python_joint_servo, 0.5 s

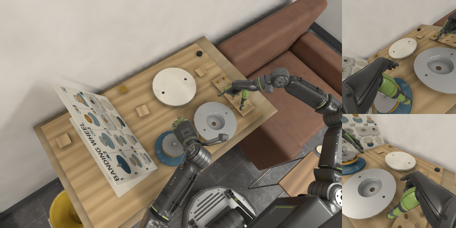R joints 103 60 -92 89 116 -57 14, 539 -228 88, -15 46 -87, 94 34 1, 71, tips 15 -12 123, 15 105 124, 7 44 74, -10 40 66, -21 39 60. L joints 107 35 -87 104 76 -67 69, 518 36 116, 2 -26 -97, -98 18 -7, 96, tips 15 12 123, 21 -104 125, 4 -106 126, -13 -107 122, -28 -104 103. Torso joints 256. Base. Camera 380 304 904, 29 -29 -91, -58 -81 8
right.servo_j([1.797, 1.054, -1.607, 1.549, 2.026, -0.995, 0.253])
right.gripper.move(0.071)
right.move_thumb(0.015, -0.012, 0.123)
right.move_index(0.015, 0.105, 0.124)
right.move_middle(0.007, 0.044, 0.074)
right.move_ring(-0.010, 0.040, 0.066)
right.move_little(-0.021, 0.039, 0.060)
left.servo_j([1.870, 0.618, -1.523, 1.822, 1.329, -1.174, 1.198])
left.gripper.move(0.096)
left.move_thumb(0.015, 0.012, 0.123)
left.move_index(0.021, -0.104, 0.125)
left.move_middle(0.004, -0.106, 0.126)
left.move_ring(-0.013, -0.107, 0.122)
left.move_little(-0.028, -0.104, 0.103)
torso.move(0.256)
base.move(0.000, 0.000, 0.000)

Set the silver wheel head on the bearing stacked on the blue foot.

right.servo_j([1.800, 1.054, -1.610, 1.551, 2.015, -0.986, 0.286])
right.move_ring(-0.010, 0.041, 0.066)
left.servo_j([1.882, 0.498, -1.530, 2.017, 1.122, -1.383, 2.036])
left.move_thumb(0.016, 0.012, 0.123)
left.move_index(0.021, -0.106, 0.124)
left.move_middle(0.004, -0.106, 0.125)
left.move_little(-0.028, -0.105, 0.102)
torso.move(0.254)
